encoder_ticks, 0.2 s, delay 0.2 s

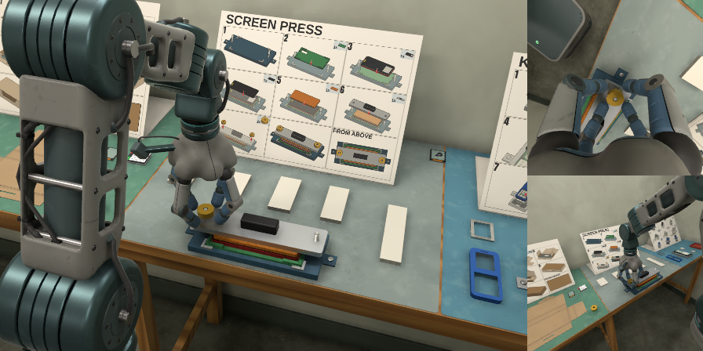R joints -28 11 14 113 0 53 17, 540 178 59, 0 0 -100, 100 0 0, 41, tips 0 -30 157, 30 0 158, 0 30 157, -30 0 157. Torso joints 505. Camera 21 -275 647, 67 43 -60, 55 -83 2
1734,2169,2203,3335,2050,2652,2240,41,0,-30,157,30,0,158,0,30,157,-30,0,157,505

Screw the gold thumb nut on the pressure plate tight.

1819,2044,2198,3342,2048,2652,1713,41,0,-30,157,30,0,157,0,30,157,-30,0,157,505
